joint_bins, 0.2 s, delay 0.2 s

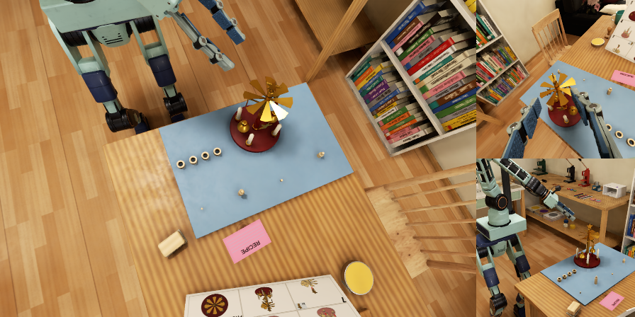R joints 76 21 106 138 35 2 117, 429 265 333, 48 60 -64, 77 -63 -1, 60. Torso joints 346. Base. Camera 737 122 701, -22 19 -96, 36 93 10

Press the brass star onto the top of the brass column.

129 128 129 128 128 128 128 111 128 128 128 128
